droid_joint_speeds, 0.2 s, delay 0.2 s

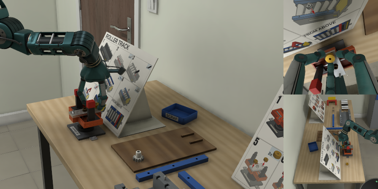R joints 69 26 69 39 -88 100, 306 -399 96, -1 0 -100, -98 -20 1, 32, tips 0 -25 152, 21 12 152, -21 12 152. Torso joints 840. Base. Camera -605 -1254 646, 75 54 -38, 59 -81 1

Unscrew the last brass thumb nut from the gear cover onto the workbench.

[0.00, -0.01, 0.02, 0.00, -0.01, 0.01, 0.78, 0.000, 0.000, 0.000, 0.000, 0.000, 0.000, -0.005, -0.001, 0.000, 0.000, 0.000, 0.000, 0.00]
